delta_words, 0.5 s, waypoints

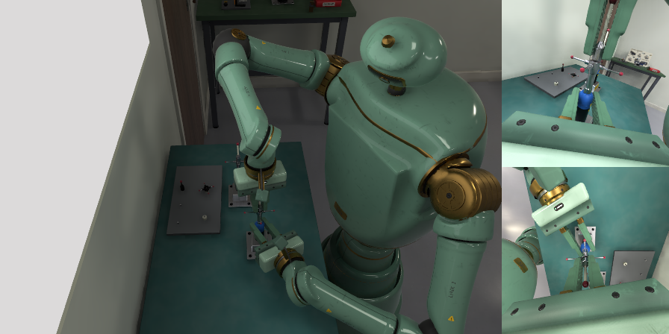R 14 722 599, 0 100 0, -97 0 -26, 12. L 14 803 600, -48 10 87, 87 0 48, 24. Base. Camera 895, -1 70 71, 100 1 0

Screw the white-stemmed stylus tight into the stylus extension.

R up 1 tipaway 0 open 15 L near 1 tipaway 0 close 23 B500500500
